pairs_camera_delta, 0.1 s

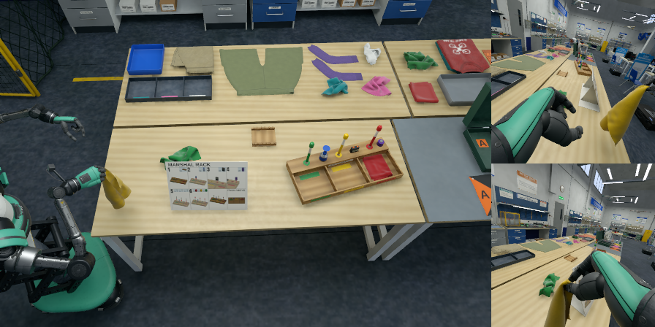R -648 30 1528, 13 -12 98, 86 -48 -17, 0, tips 13 39 125, 17 51 125, 6 45 63, -10 43 56, -22 42 50. L -829 -134 1688, 45 87 20, -86 48 -18, 17, tips 15 -25 124, 15 -69 126, 6 -43 74, -10 -41 66, -21 -39 59. Base. Camera 1725, 0 -53 -84

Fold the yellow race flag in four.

R: position x=+1 y=+0 z=+0 thumb thumb_x=+7 thumb_y=+40 thumb_z=-21 index index_x=+8 index_y=-38 index_z=-24 middle middle_x=+0 middle_y=+0 middle_z=+1 ring ring_x=+0 ring_y=+0 ring_z=+0 little little_x=+1 little_y=-1 little_z=+1 | L: position x=+1 y=+0 z=+0 grip=+1 thumb thumb_x=+0 thumb_y=+1 thumb_z=+0 index index_x=+0 index_y=+0 index_z=+0 middle middle_x=+0 middle_y=+0 middle_z=+0 little little_x=+0 little_y=+0 little_z=+0 | base forward=+18 left=+60 turn_left=-5.3
